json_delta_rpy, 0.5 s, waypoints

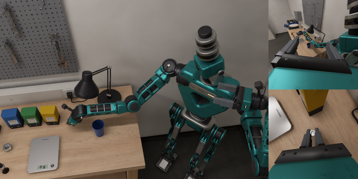R 557 -616 59, 16 -54 -83, -91 -40 8, 16. L 255 103 571, 23 -97 -12, -96 -21 -19, 94. Camera 971 207 1346, -51 -39 -76, -60 80 0

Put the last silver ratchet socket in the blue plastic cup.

{"right": {"position": {"x": -23.4, "y": 176.5, "z": 98.5}, "rotation": {"roll": -5.5, "pitch": 3.6, "yaw": -12.9}, "grip": 0.00}, "left": {"position": {"x": -0.2, "y": 0.1, "z": 0.0}}}
